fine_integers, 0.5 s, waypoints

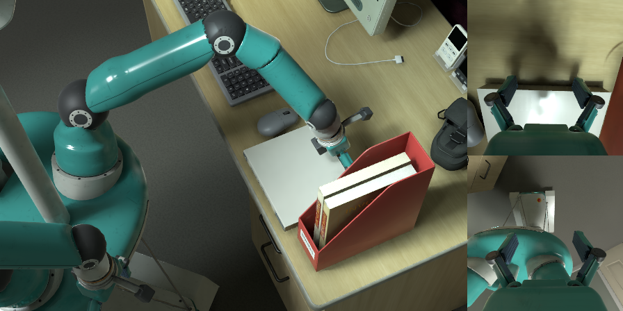R 285 -146 232, 0 0 -100, 0 -100 0, 96. L 573 442 19, 22 22 -95, 71 -71 0, 96. Camera 738 -490 1489, -24 48 -84, 93 37 -5
28479,-14556,23218,31413,6,-29,9597,57278,44188,1871,-27572,-11469,-4473,9600

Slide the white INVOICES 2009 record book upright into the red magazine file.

28514,-14538,23198,31416,6,-9,9600,51872,38825,1871,-27583,-11465,-4400,9600
